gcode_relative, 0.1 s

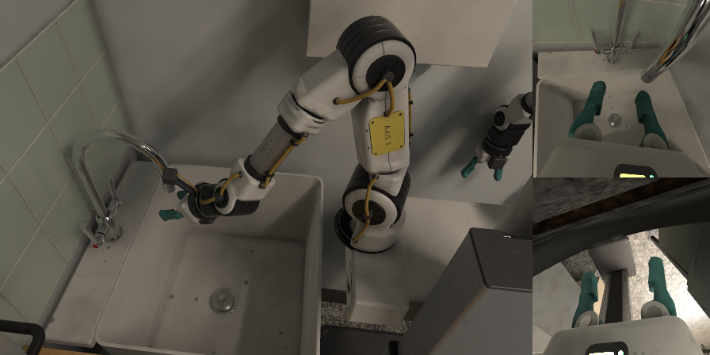R 384 -179 936, 0 0 -100, 0 -100 0, 72. L 58 569 1084, 31 75 -59, 92 -38 0, 42. Camera -445 325 1718, 69 8 -72, 12 -99 1

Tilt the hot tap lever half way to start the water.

T1 G91 G1 X0.0 Y0.5 Z0.1
T2 G91 G1 X-7.5 Y16.9 Z-7.7 A-0.9 B0.6 C0.4 S42.4
